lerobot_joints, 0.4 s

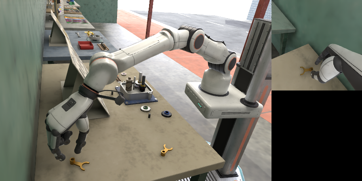R joints -29 61 44 -9 44 -15, 811 442 44, 1 0 -100, 86 52 1, 16, tips 21 40 177, 22 92 178, 9 62 105, -14 57 94, -30 56 85. Torso joints 463. Base. Camera 728 958 534, -19 -87 -45, -98 17 9
{"j1.pos": -28.7, "j2.pos": 60.8, "j3.pos": 43.7, "j4.pos": -9.1, "j5.pos": 44.3, "j6.pos": -15.3, "grip.pos": 12, "thumb_x.pos": 21.4, "thumb_y.pos": 39.7, "thumb_z.pos": 176.7, "index_x.pos": 21.8, "index_y.pos": 91.9, "index_z.pos": 177.6, "middle_x.pos": 8.8, "middle_y.pos": 61.7, "middle_z.pos": 105.2, "ring_x.pos": -14.1, "ring_y.pos": 57.0, "ring_z.pos": 93.8, "little_x.pos": -30.2, "little_y.pos": 55.7, "little_z.pos": 84.8, "t1.pos": 462.8, "forward.pos": 0.0, "left.pos": 0.0, "turn_left.pos": 0.0}

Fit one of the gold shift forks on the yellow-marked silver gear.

{"j1.pos": -28.9, "j2.pos": 60.5, "j3.pos": 45.7, "j4.pos": -8.7, "j5.pos": 42.2, "j6.pos": -14.5, "grip.pos": 12, "thumb_x.pos": 20.8, "thumb_y.pos": 39.3, "thumb_z.pos": 177.0, "index_x.pos": 21.5, "index_y.pos": 92.6, "index_z.pos": 177.7, "middle_x.pos": 8.7, "middle_y.pos": 61.7, "middle_z.pos": 105.0, "ring_x.pos": -14.1, "ring_y.pos": 57.2, "ring_z.pos": 93.2, "little_x.pos": -29.9, "little_y.pos": 55.7, "little_z.pos": 84.9, "t1.pos": 462.8, "forward.pos": 0.0, "left.pos": -0.2, "turn_left.pos": 0.0}
